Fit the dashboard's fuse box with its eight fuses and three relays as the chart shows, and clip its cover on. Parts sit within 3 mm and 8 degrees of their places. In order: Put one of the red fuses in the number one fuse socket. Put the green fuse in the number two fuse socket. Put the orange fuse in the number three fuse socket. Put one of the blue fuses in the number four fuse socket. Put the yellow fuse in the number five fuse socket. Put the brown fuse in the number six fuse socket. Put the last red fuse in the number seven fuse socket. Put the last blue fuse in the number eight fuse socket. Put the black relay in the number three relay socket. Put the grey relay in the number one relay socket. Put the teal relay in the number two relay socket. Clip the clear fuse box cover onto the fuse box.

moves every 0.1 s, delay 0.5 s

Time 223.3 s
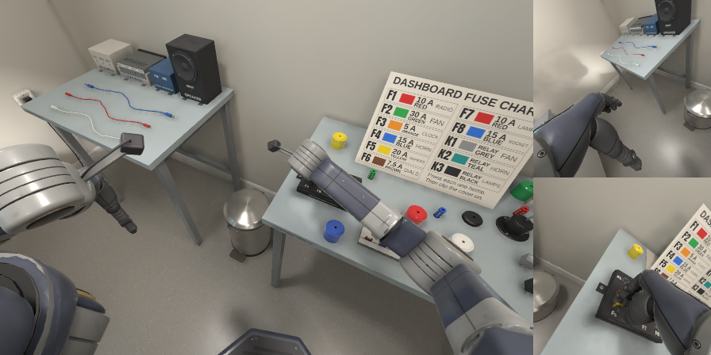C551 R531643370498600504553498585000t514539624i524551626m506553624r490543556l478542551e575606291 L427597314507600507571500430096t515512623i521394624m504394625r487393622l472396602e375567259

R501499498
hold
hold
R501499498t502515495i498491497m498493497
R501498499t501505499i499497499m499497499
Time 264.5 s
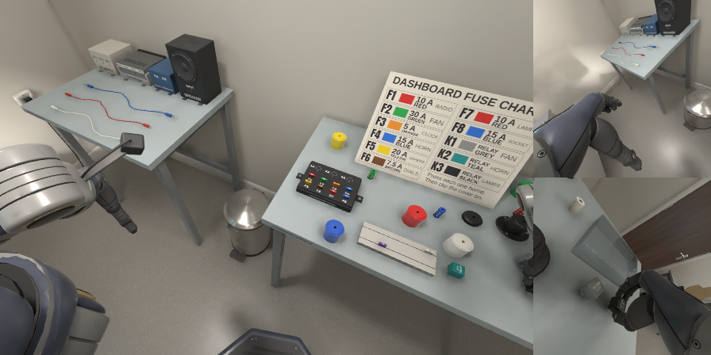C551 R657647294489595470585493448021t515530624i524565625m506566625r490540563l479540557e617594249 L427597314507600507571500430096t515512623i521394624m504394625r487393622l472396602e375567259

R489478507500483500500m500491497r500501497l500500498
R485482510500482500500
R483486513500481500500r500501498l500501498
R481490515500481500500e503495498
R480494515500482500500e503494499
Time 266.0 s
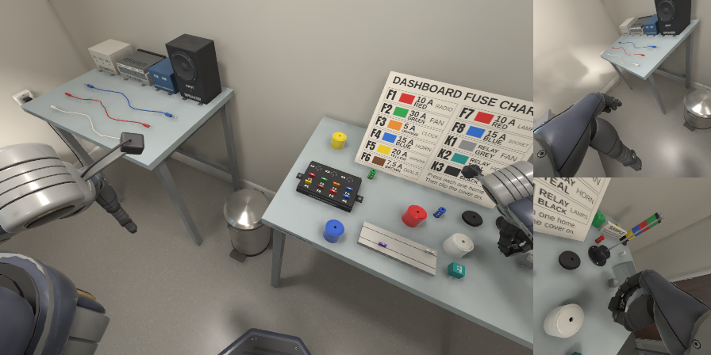C551 R636629312514595472596493525020t515529624i524565625m506566625r490543556l478542551e622588243 L427597314507600507571500430096t515512623i521394624m504394625r487393622l472396602e375566259

R480499515500482500500
R480499515501481501500e502495501
R480499515501481501500
R480499514500482500500
R479499515500482500500
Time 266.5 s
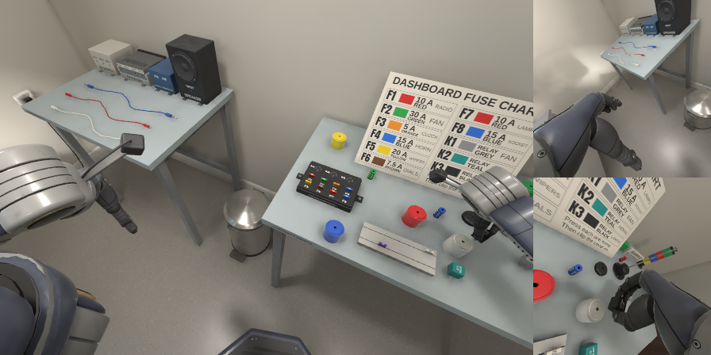C551 R625630321523595478582493557020t515529624i524565625m506566625r490543555l478542551e622587244 L427597314507600507571500430096t515512623i521394624m504394625r487393622l472396602e375567259

R480500515500481500500
R480500515501481500500
R480499515501482501500e502494503
R481499514500482501500
R481499514500482500500
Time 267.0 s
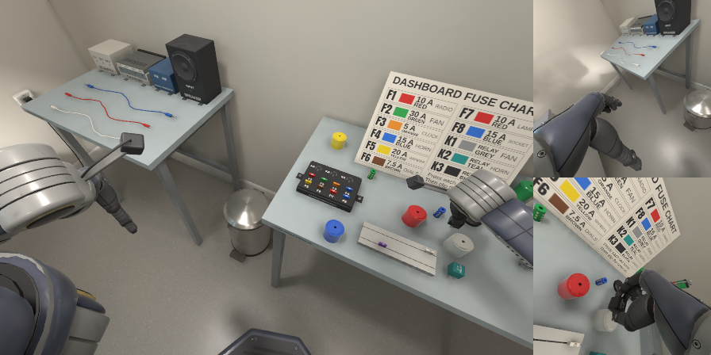C551 R614629330529595487557493582020t515529624i524565625m506566625r490543555l478542551e623584246 L427597314507600507571500430096t515512623i521394624m504394625r487393622l472396602e375567259

R480500515501482500500
R480499515501481500500
R481499514500481500500
R481499514500482500500e502490508
R481500515501482501500
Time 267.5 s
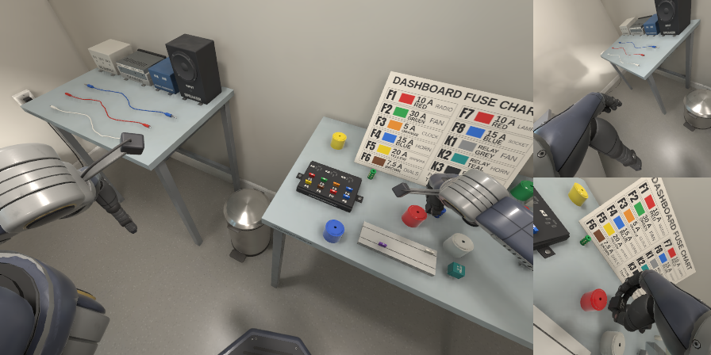C551 R603629339531595498526494596020t515529624i524565625m506566625r490543555l478542551e623582248 L427597314507600507571500430096t515512623i521394624m504394625r487393622l472396602e375567259

R481499515501482501500
R481499515500482500500
R481499515500481500500
R481499515501481500500
R481499515501482501500
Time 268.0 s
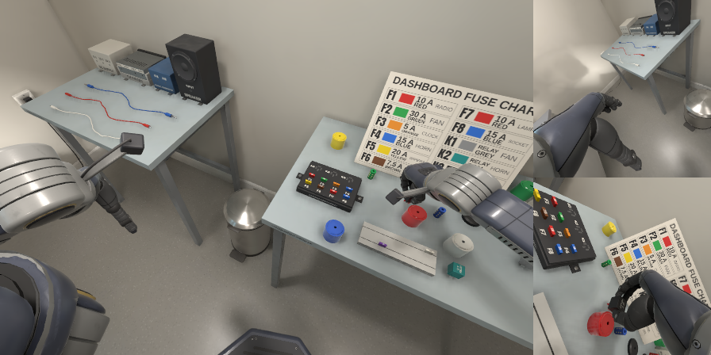C551 R592629348530595509490493599020t515529624i524565625m506566625r490543555l478542551e624578252 L427597314507600507571500430096t515512623i521394624m504394625r487393622l472396602e375567259

R481499515500482501500e498486517
R481499515500481500500
R481499515500481500500
R481501515500482500500
R482501515501482500500
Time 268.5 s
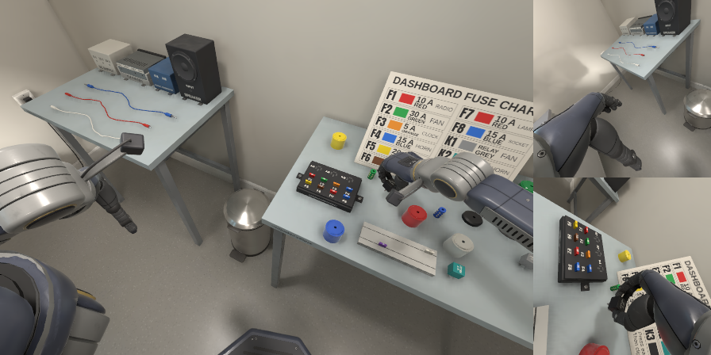C551 R582629357525595519457493590020t515529624i524565625m506566625r490543555l478542551e623574259 L427597314507600507571500430096t515512623i521394624m504394625r487393622l472396602e375567259

R482503514501481501500
R483505513500482501500
R489503508500489500500
hold
hold
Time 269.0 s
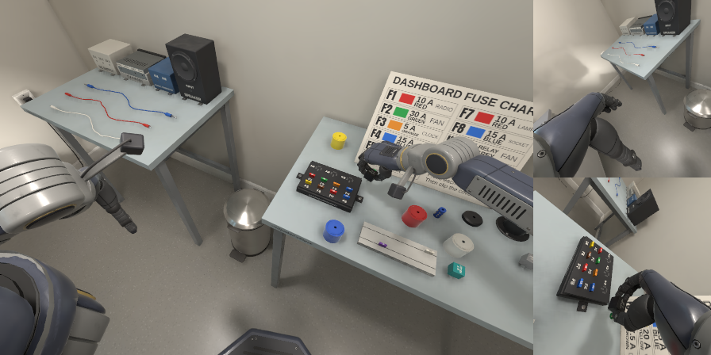C551 R571630366517595526429493570020t515529624i524565625m506566625r490543555l478542551e620571269 L427597314507600507571500430096t515512623i521394624m504394625r487393622l472396602e375567259

R500499498501500500500
hold
R500501500500499500500
R496507503500493500500
R492513506500488500500
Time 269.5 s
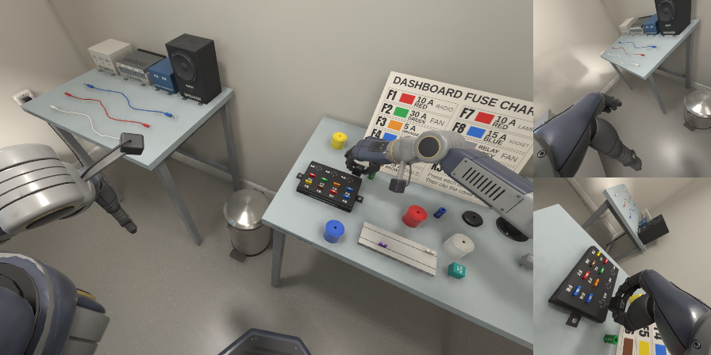C551 R566631370512595528418493557020t515529624i524565625m506566625r490543555l478542551e616575274 L427597314507600507571500430096t515512623i521394624m504394625r487393622l472396602e375567259

R494514505500491500500e490510511
R497511501
R500506498
hold
hold
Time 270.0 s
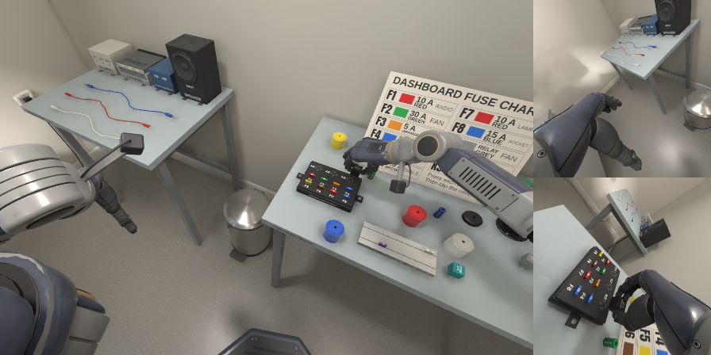C551 R564634372509595530413493548020t515529624i524565625m506566625r490543555l478542551e614579276 L427597314507600507571500430096t515512623i521394624m504394625r487393622l472396602e375567259

hold
hold
hold
hold
R500501500
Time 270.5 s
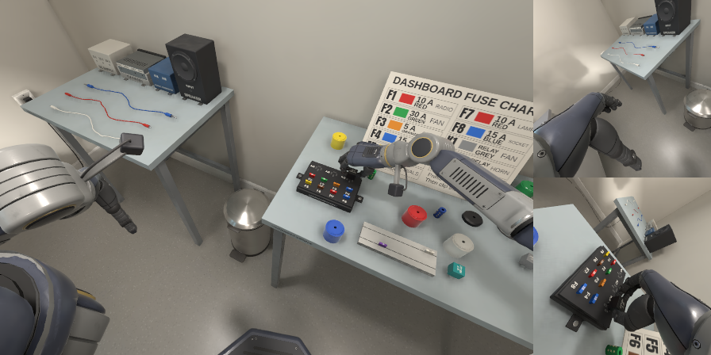C551 R564638372508595530411493546020t515529624i524565625m506566625r490543555l478542551e613581276 L427597314507600507571500430096t515512623i521394624m504394625r487393622l472396602e375567259

R501503500499500500500
hold
Rt501519494i498489496
hold
hold
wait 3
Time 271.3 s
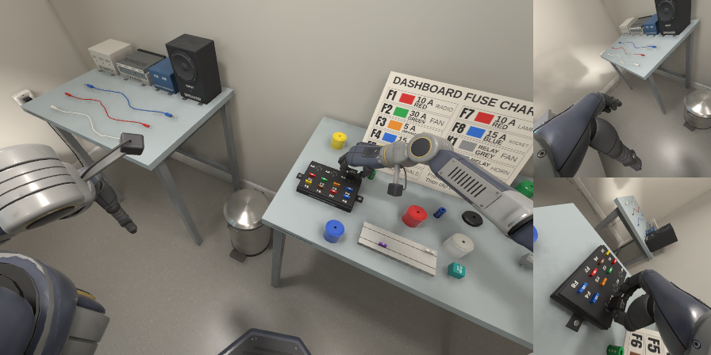C551 R564639373508595529411493546020t515529624i524565625m506565625r490543555l478542551e612581277 L427597314507600507571500430096t515512623i521394624m504394625r487393622l472396602e375567259

R500500498501501500500
R500502498502502499500
R500503498
R500504498
R500505499
R500505499
R500505499499500500500
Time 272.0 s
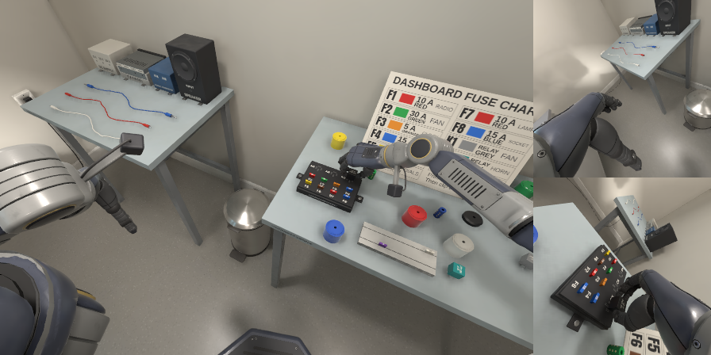C551 R564639372509595530412493547020t514529624i524564625m506565625r490543555l478542551e613581276 L427597314507600507571500430096t515512623i521394624m504394625r487393622l472396602e375567259

Rt504519494
hold
hold
hold
hold
hold
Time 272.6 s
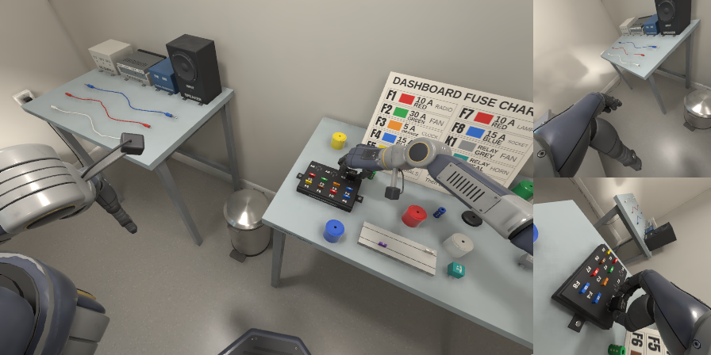C551 R564640373509595531412493548020t514529624i524564625m506565625r490543555l478542551e613582277 L427597314507600507571500430096t515512623i521394624m504394625r487393622l472396602e375567259

R501500499
R501495499
hold
R500496499
hold
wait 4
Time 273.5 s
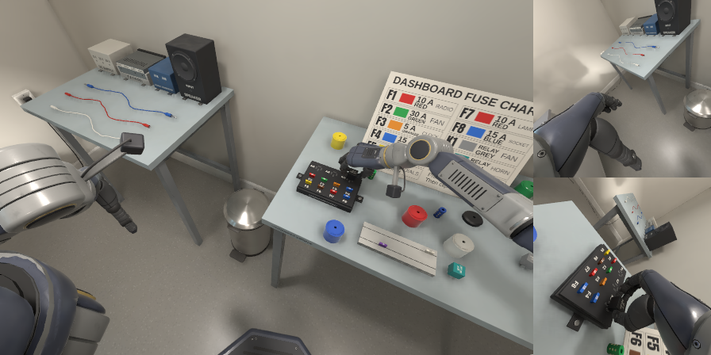C551 R564639372509595530412493548020t515529624i524564625m506565625r490543555l478542551e613581276 L427597314507600507571500430096t515512623i521394624m504394625r487393622l472396602e375566259

hold
R499500499
R499501499500499499500
R500502499
R500502499
R500503499
R500504499
